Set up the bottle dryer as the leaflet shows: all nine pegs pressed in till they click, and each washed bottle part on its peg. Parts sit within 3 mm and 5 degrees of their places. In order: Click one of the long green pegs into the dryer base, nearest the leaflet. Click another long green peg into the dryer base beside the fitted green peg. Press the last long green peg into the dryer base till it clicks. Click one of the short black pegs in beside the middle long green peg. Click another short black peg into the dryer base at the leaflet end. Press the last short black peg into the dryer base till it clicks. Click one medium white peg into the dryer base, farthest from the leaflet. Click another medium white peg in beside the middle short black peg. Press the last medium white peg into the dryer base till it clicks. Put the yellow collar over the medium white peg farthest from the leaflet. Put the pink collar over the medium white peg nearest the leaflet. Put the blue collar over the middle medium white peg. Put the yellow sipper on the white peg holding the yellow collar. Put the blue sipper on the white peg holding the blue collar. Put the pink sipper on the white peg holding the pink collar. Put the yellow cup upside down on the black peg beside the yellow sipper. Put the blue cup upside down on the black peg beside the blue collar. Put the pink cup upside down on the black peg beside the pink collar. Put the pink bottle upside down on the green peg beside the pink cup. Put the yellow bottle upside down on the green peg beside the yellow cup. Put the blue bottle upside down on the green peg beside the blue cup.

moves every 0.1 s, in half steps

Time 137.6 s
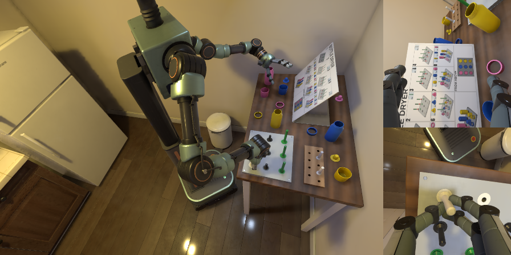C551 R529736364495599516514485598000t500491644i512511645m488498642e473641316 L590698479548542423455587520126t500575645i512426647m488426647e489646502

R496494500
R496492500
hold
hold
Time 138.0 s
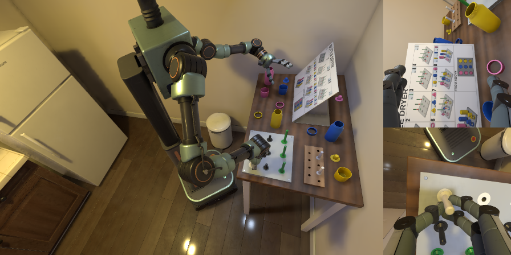C551 R529736364495599516515485598000t500491644i512510646m488498642e473641315 L590698479548543423455587520126t500575645i512426647m488426647e489647502

hold
hold
hold
R497498501
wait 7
Rt500510496i500485493m500496498
Rt500503499i500495498m500499499
Rt500499500i500501500m500501500
Rt500498500i500502500m500502500
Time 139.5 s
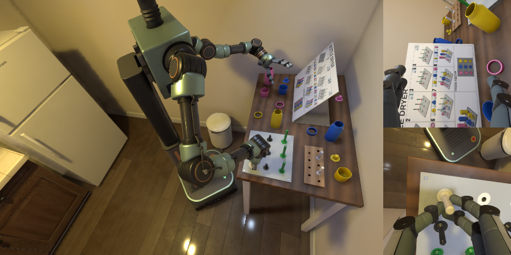C551 R529736364495599516514485598000t500489645i512512646m488499642e473641316 L590698479548542423455587520126t500575645i512426647m488426647e489646502

Rt500497500i500503500m500503500
Rt500495500i500504499m500506500
Rt500488501i500510500m500517503
Rt500490501i500507501m500517504
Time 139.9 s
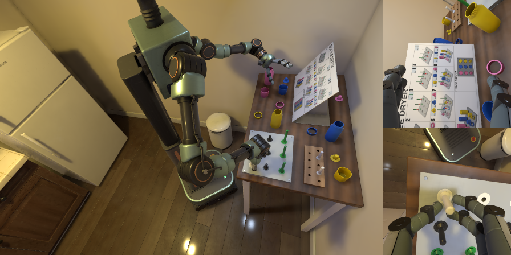C551 R529736364495599516514485598016t500481645i512519646m488509644e473641316 L590698479548542423455587520126t500575645i512426647m488426647e489646502

Rt500494501m500514504
Rm500508502
hold
Rm500503500
hold
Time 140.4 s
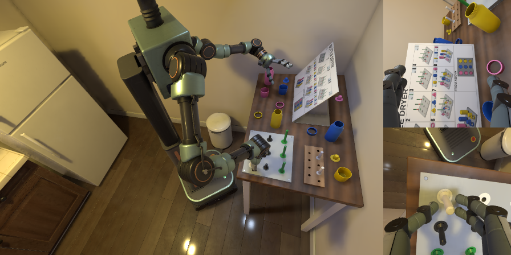C551 R529736364495599516515485598026t500478646i512521647m488520647e473641316 L590698479548542423455587520126t500575645i512426647m488426647e489646502

hold
R497484501
R497470501
R497456501
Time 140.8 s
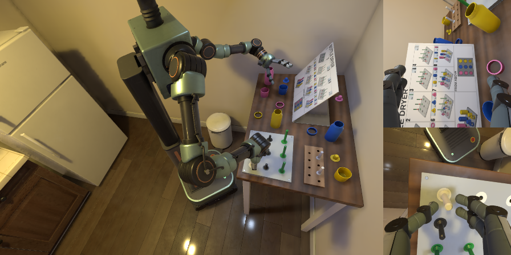C551 R529732364495599516515485598026t500478646i512521647m488521646e474638313 L590698479548542423455587520126t500575645i512426647m488426647e489646502

R502448501
R518444504
R538440509
R555444511
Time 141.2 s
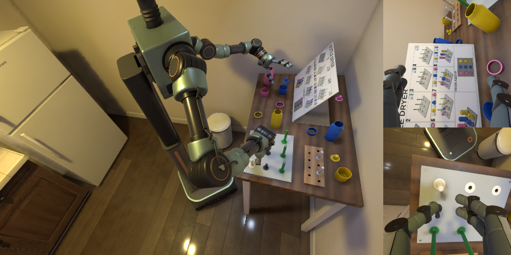C551 R535720365495599516514485598026t500478646i512521647m488521646e486625306 L590698478548542423455587520126t500575645i512426647m488426647e489646502

R565452512
R573464506
R574474498
R571482492500504500500
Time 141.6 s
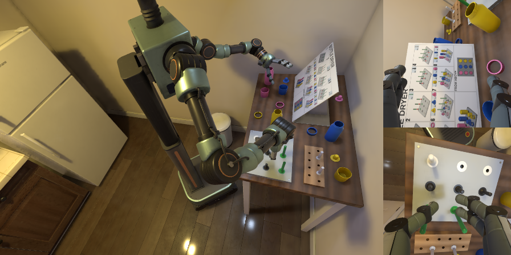C551 R551713365495599516515485598026t500478646i512521647m488521646e493628309 L590698479548542423455587520126t500575645i512426647m488426647e489647502

R563486488500508500500
R549492490498518499500
R535496492499528497500
R529498490499534497500
